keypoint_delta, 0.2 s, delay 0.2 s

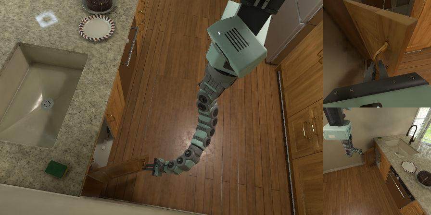R -4 1462 217, -74 67 10, 13 -1 99, 12. Base. Camera 2074, 7 91 42, 100 -8 0

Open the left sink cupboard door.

R508501413502500506498500482 B500500500
